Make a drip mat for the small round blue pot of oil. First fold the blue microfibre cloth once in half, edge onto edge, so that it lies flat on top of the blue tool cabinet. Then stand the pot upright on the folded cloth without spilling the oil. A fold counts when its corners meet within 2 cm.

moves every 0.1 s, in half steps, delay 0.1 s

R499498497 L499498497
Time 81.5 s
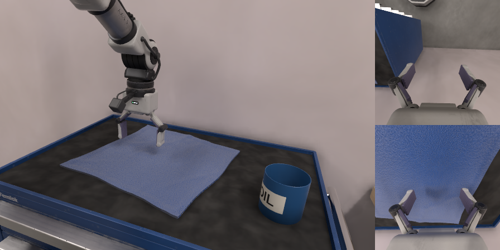C521 R473572401500600500406500534096e449476336 L346532416500600500406500534096e322441349

R487492490499502502500
R469484482496504502460
R443470471494508503460
R422460459489510503460
R409454454488512505460
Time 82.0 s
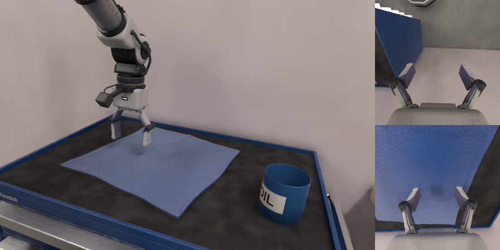C521 R462567396498600496408500539054e442469334 L346532416500600500406500534096e322441349

R404454451487514506475
R402466450486514508500
R401482447486514508500
R418510457489510507500
R447538472
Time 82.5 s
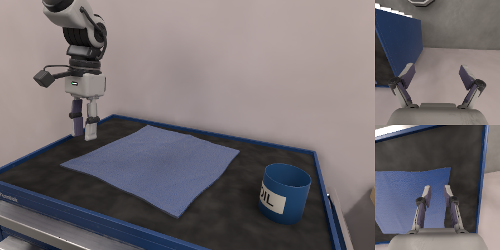C521 R439561384493599486413501549030e423460331 L346532416500600500406500534096e322441349

R471548486
R489542491
R498524496
hold
hold
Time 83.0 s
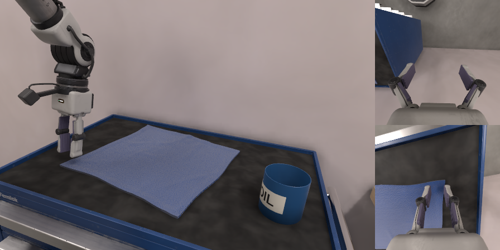C521 R435570382492599485413500549030e421463334 L346532416500600500406500534096e322441349

hold
hold
hold
hold
R502498497
hold
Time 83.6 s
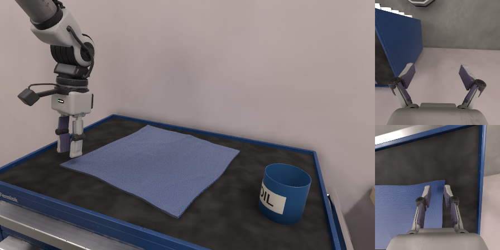C521 R435570382491599485413500549030e421463333 L346532416500600500406500534096e322441349

hold
hold
R499508497
R497522498
R497532498
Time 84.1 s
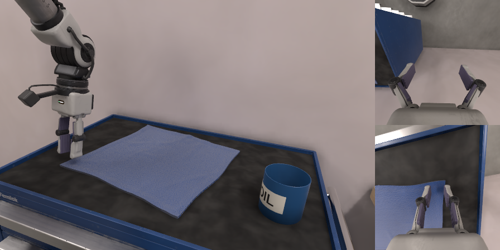C521 R435571382492599485413500549030e421465334 L346532416500600500406500534096e322441349

R498532496
R498524496
R500514496
R500506496
R500506496500500500494
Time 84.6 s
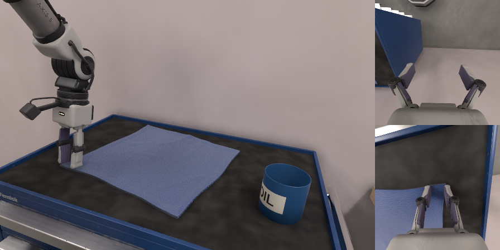C521 R434577382492599485413500549030e422467336 L346532416500600500406500534096e322441349

R500504496
R503504495500500500490
R503504495
R503504495499500502492
R506504494
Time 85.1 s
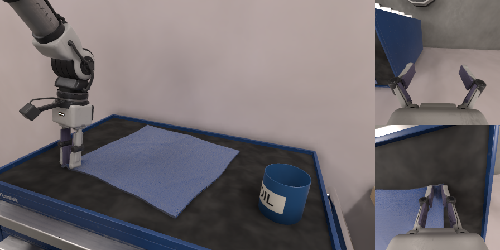C521 R435577382492599485413500549011e422467336 L346532416500600500406500534096e322441350

R506504494500500500496
R507504492
R506502494
R506504494
R506504494
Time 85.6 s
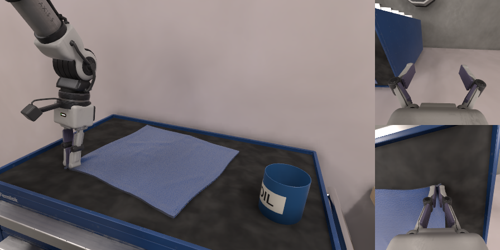C521 R436577381492599485413500549006e423467336 L346532416500600500406500534096e322441350

R506504494499500502495
hold
hold
hold
R503480495
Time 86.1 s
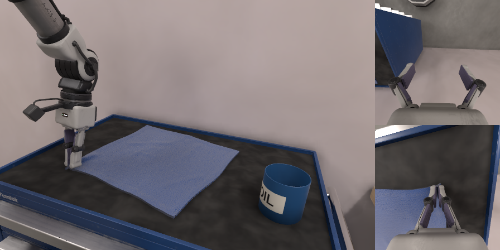C521 R437577381491598485413500549004e424467336 L346532416500600500406500534096e322441350

R508458491
R521432484501500498500
R533418475504500498500
R548414465506500497500
R561424459505500496500
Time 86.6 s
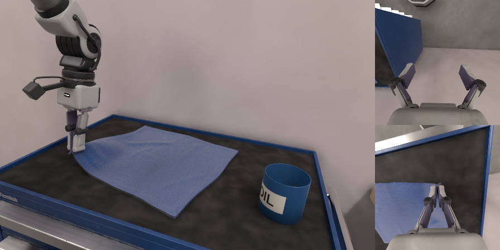C521 R443561377492599488413499549004e427455326 L346532416500600500406500534096e322441349

R573438454505500496500
R582450451505500496500
R585468445506500494500
R589480443506500494500
R590496441506500494500
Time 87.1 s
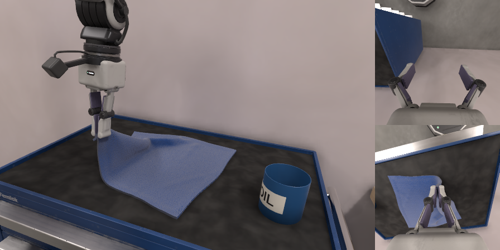C521 R463550364495600494413498549004e446445310 L346532416500600500406500534096e322441350

R592510442506502494500
R588528445505502491500
R581542448505500491500
R570560455504500493500
R556572463503500495500
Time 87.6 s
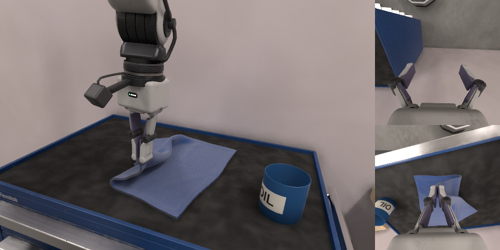C521 R485558351498600499413499550004e471449295 L346532416500600500406500534096e322441350

R538572474
R522564483
R508548491
R501530494
R499514497501500498500
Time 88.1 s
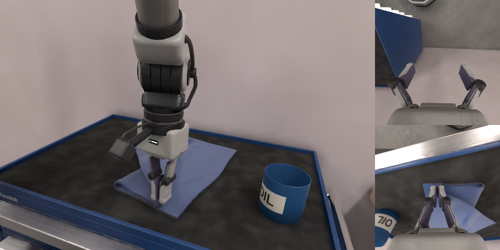C521 R491573347500600500413500549004e481458296 L346532416500600500406500534096e322441350

hold
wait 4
R497498498
hold
R497496498
hold
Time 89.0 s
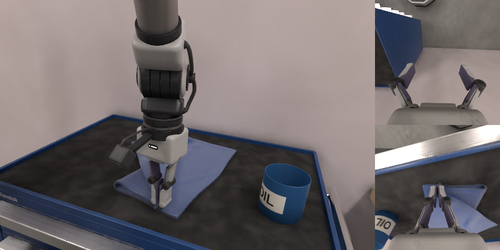C521 R491573347500600500413500549004e481459297 L346532416500600500406500534096e322441350

R497498498
R497500498500500500532
hold
hold
R499496497
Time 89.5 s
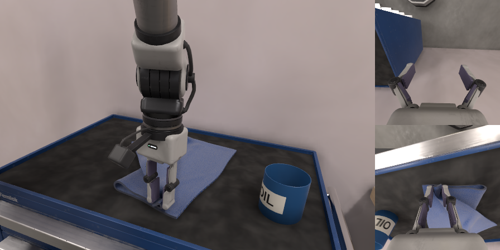C521 R490573347500600500413500549036e481459297 L346532416500600500406500534096e322441350

hold
hold
R497494498
R496474500
R495452504
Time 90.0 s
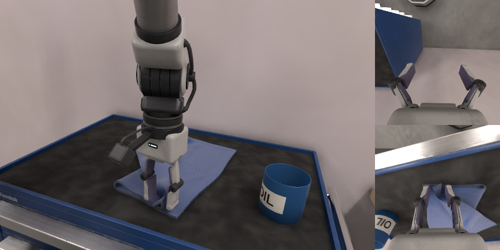C521 R490571347500600500413500549036e480457296 L346532416500600500406500534096e322441350

R488438528
R479436555500498500500
R471456582500494500500
R466484598500494500500
R463500608500494500500
